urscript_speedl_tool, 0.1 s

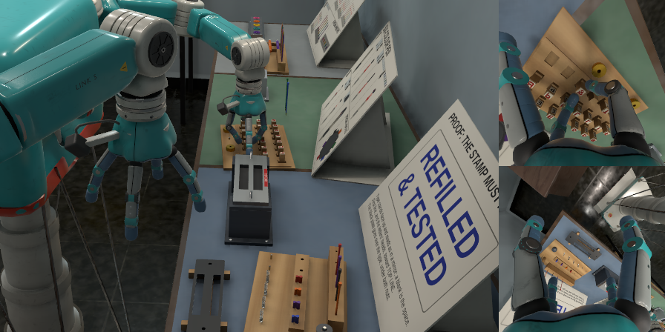R -118 427 659, 0 100 0, 9 0 100, 126, tips 0 -73 123, 72 0 123, 0 72 123, -72 0 123. L 21 640 1270, 0 100 0, -100 0 -7, 18, tips 0 16 123, 96 0 108, 0 -15 123, -96 0 108. Base. Camera 678, 2 49 87, 100 -5 0

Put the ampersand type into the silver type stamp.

speedl(in_tool([0.000, 0.000, 0.000, 0.00, 0.00, 0.00]), a=5) # right
rq_move(0) # right
set_thumb([0.000, 0.000, 0.000]) # right
set_index([0.000, 0.000, 0.000]) # right
set_middle([0.000, 0.000, 0.000]) # right
set_ring([0.000, 0.000, 0.000]) # right
speedl(in_tool([0.002, 0.001, 0.005, 0.00, 0.00, 0.00]), a=5) # left
rq_move(218) # left
set_thumb([0.000, 0.000, 0.000]) # left
set_index([0.000, 0.000, 0.000]) # left
set_middle([0.000, 0.000, 0.000]) # left
set_ring([0.000, 0.000, 0.000]) # left
set_base([0.000, 0.000, 0.00])
